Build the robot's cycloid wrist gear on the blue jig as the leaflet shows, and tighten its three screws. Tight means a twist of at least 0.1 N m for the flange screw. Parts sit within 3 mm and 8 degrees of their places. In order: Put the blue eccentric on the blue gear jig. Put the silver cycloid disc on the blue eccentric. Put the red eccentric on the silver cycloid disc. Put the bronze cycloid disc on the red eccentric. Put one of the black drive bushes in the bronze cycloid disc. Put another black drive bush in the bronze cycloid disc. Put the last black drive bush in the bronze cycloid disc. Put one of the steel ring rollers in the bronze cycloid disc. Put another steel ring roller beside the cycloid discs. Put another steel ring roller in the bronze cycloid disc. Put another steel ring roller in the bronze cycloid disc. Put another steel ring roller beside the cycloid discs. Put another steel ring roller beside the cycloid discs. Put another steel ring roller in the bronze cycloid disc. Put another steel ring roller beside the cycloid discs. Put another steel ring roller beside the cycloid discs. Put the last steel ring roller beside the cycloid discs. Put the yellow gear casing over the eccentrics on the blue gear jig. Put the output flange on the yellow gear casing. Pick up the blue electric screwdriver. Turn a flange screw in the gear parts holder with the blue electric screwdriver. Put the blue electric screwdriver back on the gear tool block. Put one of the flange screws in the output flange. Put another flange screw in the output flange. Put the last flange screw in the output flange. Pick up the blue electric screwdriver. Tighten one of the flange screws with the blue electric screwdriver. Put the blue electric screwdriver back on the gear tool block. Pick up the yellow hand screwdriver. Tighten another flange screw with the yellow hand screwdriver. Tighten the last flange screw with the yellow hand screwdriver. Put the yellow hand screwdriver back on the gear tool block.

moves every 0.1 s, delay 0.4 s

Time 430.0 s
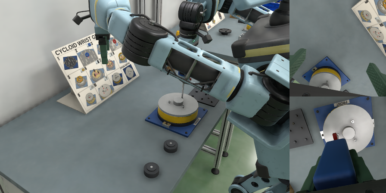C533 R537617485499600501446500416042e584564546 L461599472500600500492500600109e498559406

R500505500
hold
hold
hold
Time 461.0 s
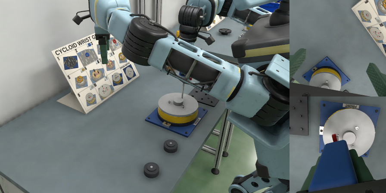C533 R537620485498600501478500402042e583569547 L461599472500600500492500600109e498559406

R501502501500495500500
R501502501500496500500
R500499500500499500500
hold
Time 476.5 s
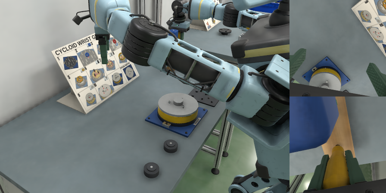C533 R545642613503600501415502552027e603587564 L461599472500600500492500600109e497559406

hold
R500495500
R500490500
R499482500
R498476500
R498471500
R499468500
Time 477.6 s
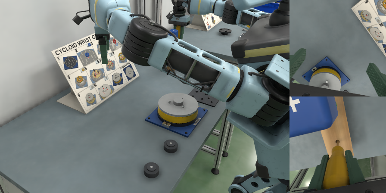C533 R544630613504600501415503552027e600580562 L461599472500600500492500600109e497559406

R513490491500495500500
R516496487499491501500
R520498480499487501500e545499516
R523498475499483501500
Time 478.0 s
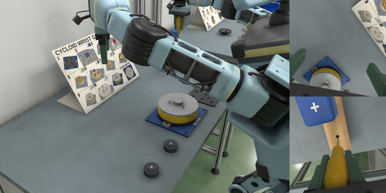C533 R545618612503600501415502552027e602575562 L461599472501600500492500600109e497559406

R526499472499481501500
R527500472498481501500
R522499471498481501500
R514499469499481501500
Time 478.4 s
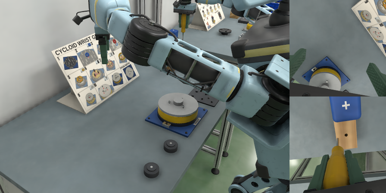C533 R552616606502600502408501538027e621575569 L461599472500600500492500600109e498559406

R503500466499481500500
R495501464499481499500
R491500463499482499500
R490499462499482500500
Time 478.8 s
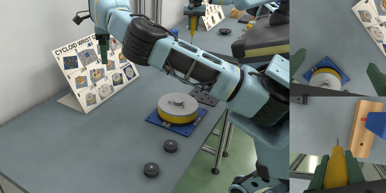C533 R563616593500600501401500511027e636577572 L461599472500600500492500600109e498559406

R490500462500481500500e494496499
R490501462500481500500
R490500462499482500500
R490501462499482500500
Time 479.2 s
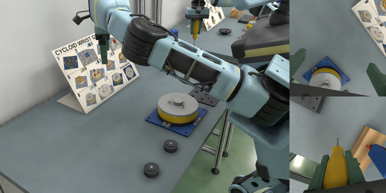C533 R561616578500600500401500483027e636577572 L461599472501600500492500600109e498559406

R490499462500481500500
R490499461500481500500
R490499460500482500500e482495497
R490500460499482500500
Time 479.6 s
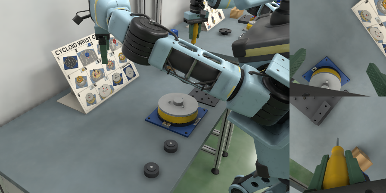C533 R557616561500600500410500456027e631576571 L461599472500600500492500600109e498559406

R490500461499481500500
R489498462500481500500
R490501462500482500500
R490501461500482500500
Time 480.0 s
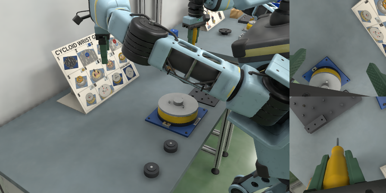C533 R553616544500600501426501433027e623574570 L461599472501600500492500600109e497560406

R490502462499481500500e475495490
R490502462499481500500
R490501463500482500500
R490501464500482500500
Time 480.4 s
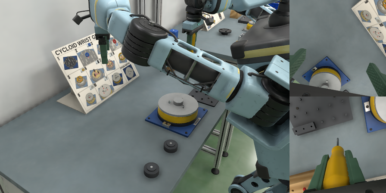C533 R548616527500600501447501415027e612573566 L461599472500600500492500600109e497559406

R489500464500481500500
R489501462500481500500
R489501460500482500500
R490502461499483501500
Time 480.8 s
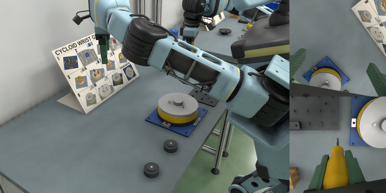C533 R544617511500600501473501404027e600572560 L461599472500600500492500600109e497559406

R491504465499486501500
R493506472500490500500
R496509484
R499512495
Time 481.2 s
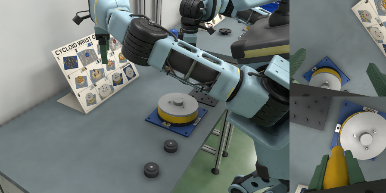C533 R540617494500600501501501400027e587571552 L461599472500600500492500600109e497559406

R500511501
R500508502
R501504501
hold
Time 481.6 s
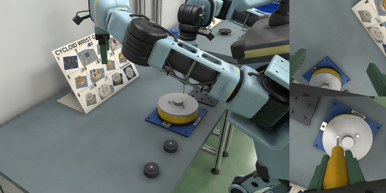C533 R537620484500600501513501401027e581573547 L461599472500600500492500600109e497559406

R500500500
hold
hold
R499500500
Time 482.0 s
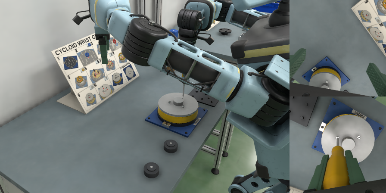C533 R537623485500600501513501401027e582575547 L461599472500600500492500600109e497559406

R499500501
R499500501
R499500501
hold
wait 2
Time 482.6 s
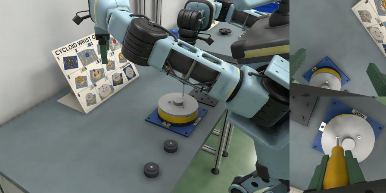C533 R537623485500600501513501401027e582575547 L461599472500600500492500600109e497559406

hold
hold
hold
hold
R500499500
hold
R500499500
R500499500
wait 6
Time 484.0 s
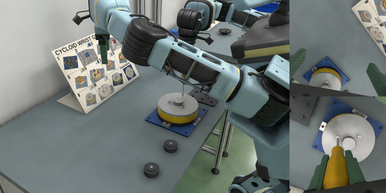C533 R537623485500600501513501401027e582575547 L461599472500600500492500600109e497559406

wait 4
R500501500
hold
R500501500
R500501500
R500502500
R500502500
R500502500
hold
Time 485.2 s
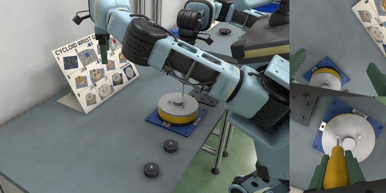C533 R537624485500600501513501401027e581575547 L461599472500600500492500600109e497559406

R500501500
R500502500
hold
R500501500
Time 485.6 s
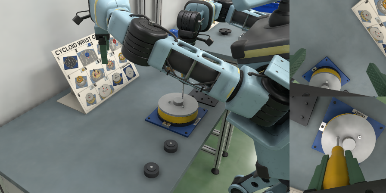C533 R537625485500600501513501401027e581575547 L461599472500600500492500600109e497559406

R500501500
R500502500
R500502500
R500502500
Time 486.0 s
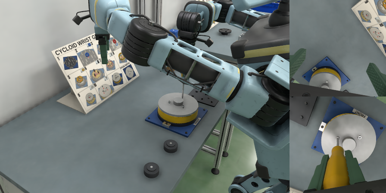C533 R537625485500600501513501401027e581576547 L461599472500600500492500600109e497559406

hold
R501502500
hold
R500500500500500500500
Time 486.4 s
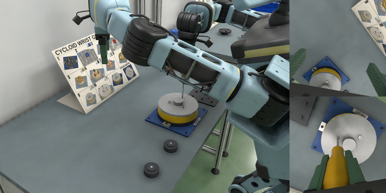C533 R537626485500600501513501401027e581576547 L461599472500600500492500600109e497559406

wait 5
R500501500
R500502500
hold
hold
hold
R499502500
hold
hold
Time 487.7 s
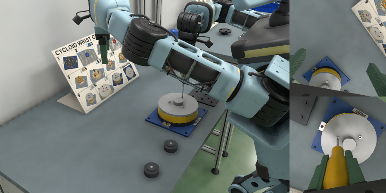C533 R537626485499600501513501401027e581576547 L461599472500600500492500600109e497559406

hold
R500502500
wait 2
R501501500
hold
R501502501
hold
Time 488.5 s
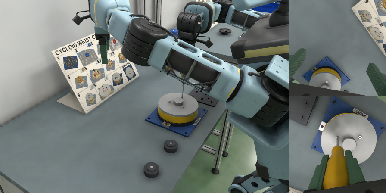C533 R537626485500600501513501401027e581576547 L461599472500600500492500600109e497559406

R500502500
hold
hold
hold
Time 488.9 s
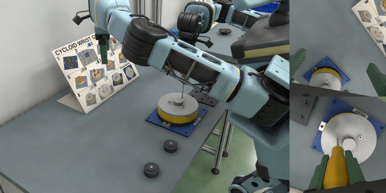C533 R537626485499600500513501401027e582576548 L461599472500600500492500600109e497559406

hold
R500501501
hold
R500502501
hold
R500502500
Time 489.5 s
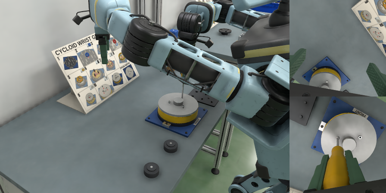C533 R537626485499600501513501401027e582576548 L461599472500600500492500600109e497559406

hold
hold
R500502500
R500502499
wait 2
R500501500
hold
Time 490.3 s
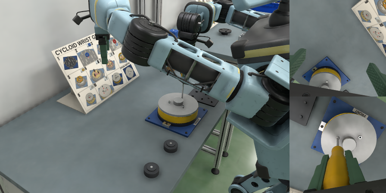C533 R537626485499600501513501401027e581576547 L461599472500600500492500600109e497559406

hold
R500502501
hold
hold
R500502500
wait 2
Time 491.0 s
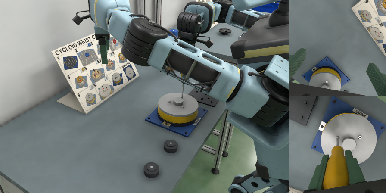C533 R537626485499600500513501401027e581576548 L461599472500600500492500600109e497559406

R500499500
R500498500
R501497500500500501500
R501497500
R500498500
L500500500
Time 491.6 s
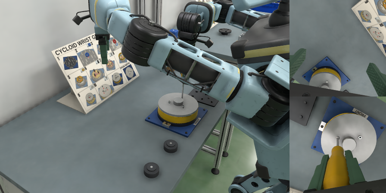C533 R537626485499600501513501401027e581576547 L461599472500600500492500600109e497559406

hold
hold
hold
hold
hold
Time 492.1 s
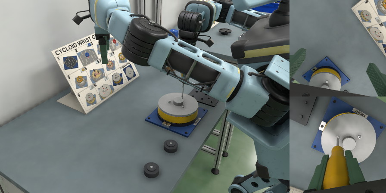C533 R537625485499600501513501401027e582576548 L461599472500600500492500600109e497559406

hold
hold
hold
hold
hold
hold
R501500500
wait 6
R500499500
R500498500
R500497500
R500497500
R500497500
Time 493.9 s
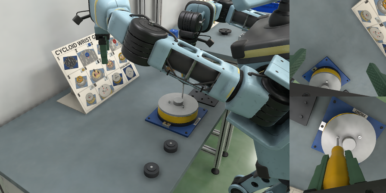C533 R537625485499600501513501401027e582576548 L461599472500600500492500600109e497559406

hold
hold
hold
R500500500500490500500
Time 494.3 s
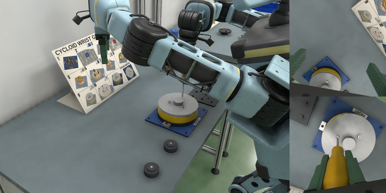C533 R537624485498600501513501401027e582575548 L461599472500600500492500600109e497559406

R500500500500473500500
R500500499500462500500
R500500499500458500500
R500500500500457500500
R500500500500458500500
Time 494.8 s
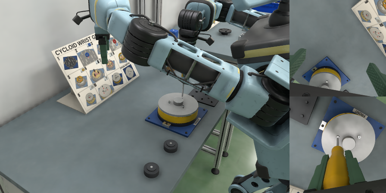C533 R537624485498600500524501403027e582576548 L461599472500600500492500600109e497559406

R501500500500458500500
R501500500500457500500
R500500500500457500500e500502500
R500500500500457500500
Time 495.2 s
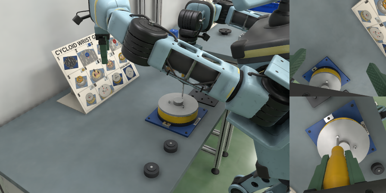C533 R537624485498600499576501435027e581579548 L461599472500600500492500600109e497559406

R500500500500457500500
R500500500500458499500
R499500500500458499500
R500500500500457500500
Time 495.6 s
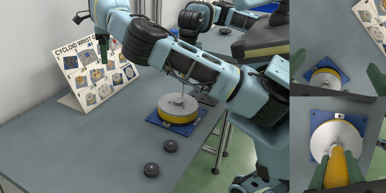C533 R537624485499600499600501494027e581580548 L461599472500600500492500600109e498559406

R500500500500457500500
R500499500500457500500
R500500500500458500500e499500499
R500500500500458500500e501489501
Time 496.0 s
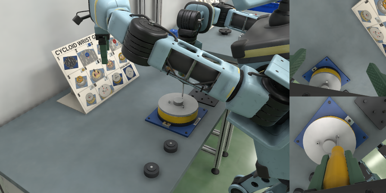C533 R537624485501600498584500555027e581583547 L461599472500600500492500600109e497559406

R501500501500457500500e502488501
R501499501500457500500
R500499500500467500500
R500501500500484500500
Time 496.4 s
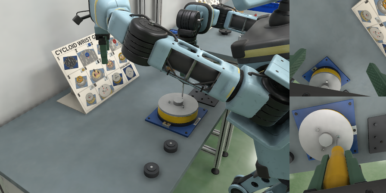C533 R537624485501600499535500594027e580581547 L461599472500600500492500600109e497559406

hold
hold
hold
hold
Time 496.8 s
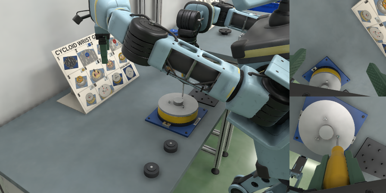C533 R537624485502600500482500598027e580581547 L461599472500600500492500600109e497559406

hold
hold
hold
R501499500
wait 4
